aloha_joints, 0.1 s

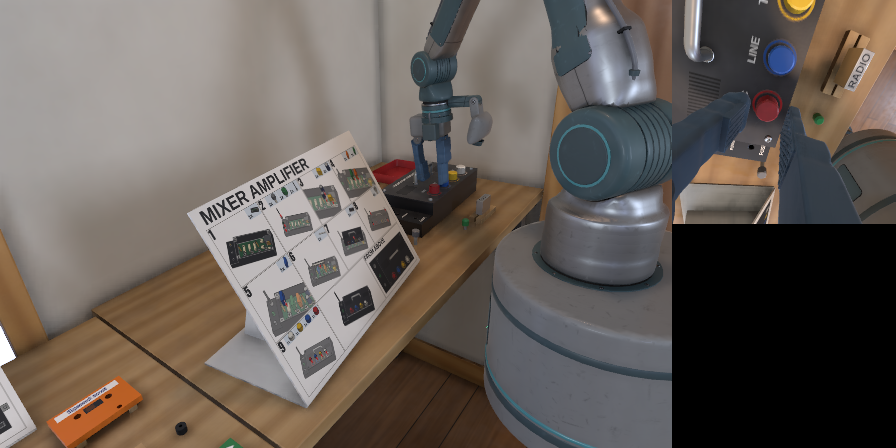R joints 30 25 120 -4 40 -118, 398 -231 908, -10 0 -99, -99 -3 10, 34. Torso joints 160. Base. Camera -46 691 1282, 58 -69 -43, -78 -62 -7
[0.531, 0.428, 2.095, -0.078, 0.706, -2.066, 0.37, 0.160, 0.000, 0.000, 0.000]

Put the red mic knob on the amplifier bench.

[0.530, 0.462, 2.100, -0.082, 0.668, -2.060, 0.37, 0.160, 0.000, 0.000, 0.000]
